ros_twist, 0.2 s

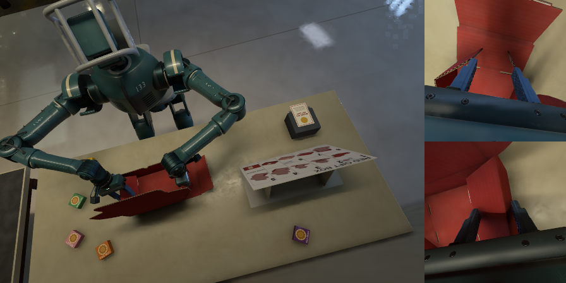R 490 -129 73, 41 22 -89, 8 -98 -20, 55. L 466 144 84, 1 0 -100, 100 8 1, 61. Base. Camera 691 303 962, -38 -1 -93, 20 97 -10

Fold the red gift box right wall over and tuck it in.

right_twist: {linear: {x: 0.002, y: -0.018, z: -0.061}, angular: {x: -0.15, y: -0.02, z: 0.00}}
right_gripper: {position: 0.050}
left_twist: {linear: {x: 0.000, y: 0.000, z: 0.000}, angular: {x: 0.00, y: 0.00, z: 0.00}}
left_gripper: {position: 0.061}
cmd_vel: {linear: {x: 0.000, y: 0.000}, angular: {z: 0.00}}
